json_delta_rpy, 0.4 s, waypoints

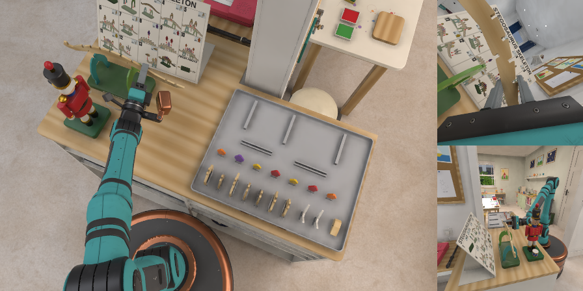R 610 266 184, 98 21 6, 1 -30 95, 30. Base. Camera 135 -189 1146, 32 13 -94, 39 -92 1

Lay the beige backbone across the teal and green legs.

{"arm": {"position": {"x": -0.4, "y": -1.3, "z": -10.7}, "rotation": {"roll": 0.1, "pitch": 0.0, "yaw": 0.0}, "grip": 0.00}}
